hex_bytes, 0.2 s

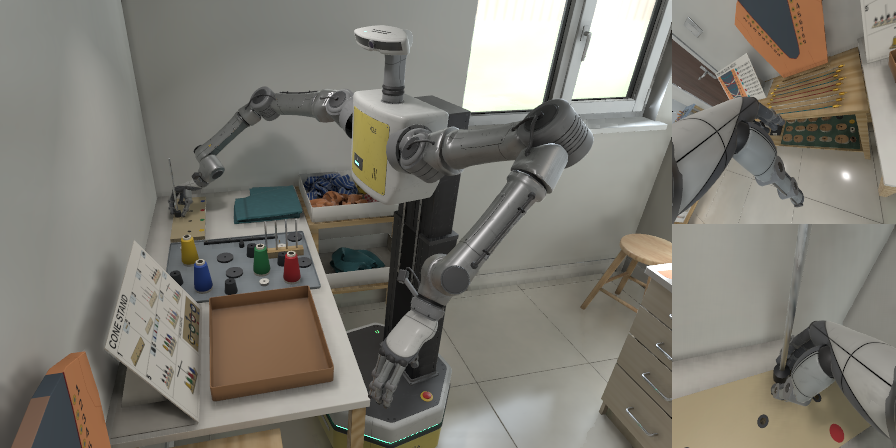R -619 908 1704, -20 89 -42, -90 0 43, 31, tips 15 27 134, 26 74 136, 7 75 135, -11 43 71. L 133 734 687, 0 100 0, 67 0 74, 104, tips 9 10 133, 25 -112 135, 6 -113 135, -11 -113 131. Base. Camera 948, 1 49 87, 100 -2 0

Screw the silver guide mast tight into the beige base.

8057FE80F850801761B3F800800800800800800800800800800800800800800800800800800000800800800800800800800800800800800800800800800
